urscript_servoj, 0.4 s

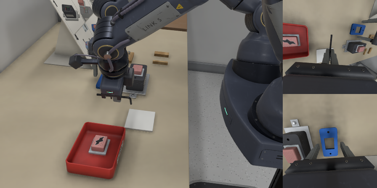R joints -1 59 20 74 -43 62 -52, 566 -87 30, -1 0 -100, 100 0 -1, 70. L joints 2 36 2 97 5 47 -4, 490 131 89, 0 -42 -91, -1 -91 42, 4. Torso joints 537. Base. Camera 376 770 521, 6 -84 -54, -99 -12 6
servoj([-0.0141, 1.0287, 0.3565, 1.2990, -0.7461, 1.0764, -0.9039]) # right
rq_move(94) # right
servoj([0.0288, 0.6307, 0.0303, 1.6954, 0.0931, 0.8146, -0.0747]) # left
rq_move(246) # left
set_torso([0.537])
set_base([0.000, 0.000, 0.0000])

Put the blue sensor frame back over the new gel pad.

servoj([-0.0159, 1.0368, 0.3464, 1.3139, -0.7584, 1.0499, -0.8894]) # right
rq_move(101) # right
rq_move(255) # left
set_base([0.000, 0.000, 0.0003])
